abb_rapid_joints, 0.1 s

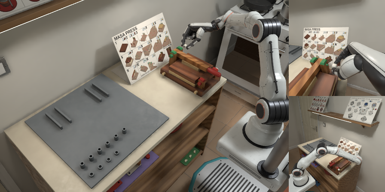R joints 38 40 78 43 78 -82, 715 -200 136, 7 65 -76, 99 5 14, 5, tips 22 47 176, 24 83 178, 9 64 89, -15 61 79, -31 60 72. Torso joints 480. Base. Camera -102 957 1070, 51 -49 -71, -69 -72 1
MoveAbsJ [37.5,39.6,77.7,43.2,78.3,-82.4], vmax, fine, tool0;
g_MoveTo 5.0;
Set_thumb [22.4,47.4,175.9];
Set_index [23.6,83.3,178.4];
Set_middle [9.5,64.1,88.7];
Set_ring [-14.7,60.7,79.2];
Set_little [-31.2,59.6,71.9];
Set_torso [480.0];
Set_base [0.0,0.0,0.0];

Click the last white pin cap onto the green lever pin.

MoveAbsJ [37.0,39.4,78.9,44.3,77.1,-83.0], vmax, fine, tool0;
g_MoveTo 0.0;
Set_thumb [24.7,68.8,168.8];
Set_index [26.4,62.1,170.9];
Set_middle [9.3,64.1,89.4];
Set_ring [-14.3,60.5,79.5];
Set_little [-30.3,59.2,72.4];
Set_base [-0.1,0.0,0.0];
